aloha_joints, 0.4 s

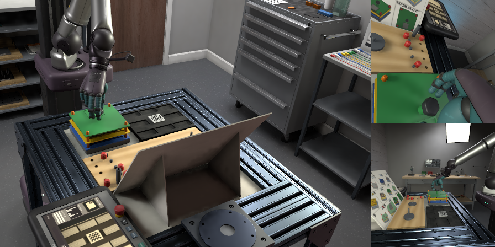R joints -54 24 -62 113 -1 25 37, 518 -42 955, -2 0 -100, 80 -61 -1, 51, tips 15 14 124, 23 80 125, 6 80 125, -10 40 66, -22 40 59. Torso joints 614. Base. Camera 1597 -443 1643, -69 49 -53, 53 84 9
[-0.945, 0.412, -1.087, 1.974, -0.014, 0.440, 0.652, 0.53, 0.015, 0.014, 0.124, 0.023, 0.080, 0.125, 0.006, 0.080, 0.125, -0.010, 0.040, 0.066, -0.022, 0.040, 0.059, 0.614, 0.000, 0.000, 0.000]

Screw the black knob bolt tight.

[-0.709, 0.268, -0.848, 2.016, 0.018, 0.325, 0.313, 0.53, 0.015, 0.014, 0.124, 0.023, 0.080, 0.125, 0.006, 0.080, 0.125, -0.010, 0.040, 0.065, -0.021, 0.040, 0.059, 0.614, 0.000, 0.000, 0.000]
